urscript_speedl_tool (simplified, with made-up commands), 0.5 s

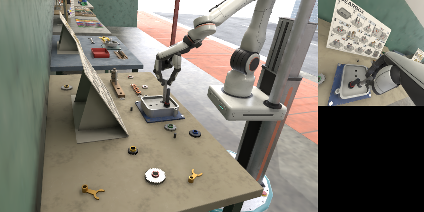R 69 390 1037, 0 100 0, -99 0 17, 6, tips 22 51 176, 34 78 178, 9 78 178, -14 61 80, -31 60 72. Base. Camera 534, 4 45 89, 100 -9 0

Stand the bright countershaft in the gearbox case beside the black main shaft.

speedl(in_tool([-0.003, 0.003, 0.008, -0.03, -0.01, 0.00]), a=5)
rq_move(255)
set_thumb([0.000, 0.000, 0.000])
set_index([0.000, 0.000, 0.000])
set_middle([0.000, 0.000, 0.000])
set_ring([0.000, 0.000, 0.000])
set_little([0.000, 0.000, 0.000])
set_base([0.000, 0.000, 0.000])
